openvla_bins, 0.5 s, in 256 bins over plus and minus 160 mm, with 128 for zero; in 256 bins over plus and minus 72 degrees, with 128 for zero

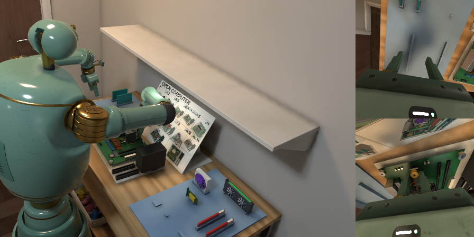R -201 74 1545, -35 86 36, 53 50 -68, 24. L -454 -148 1685, 6 77 63, 58 49 -65, 60. Base. Camera 964, 11 -84 -53

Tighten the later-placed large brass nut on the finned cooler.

134 127 131 128 128 128 55 128 128 128 128 128 128 138 128 128 128
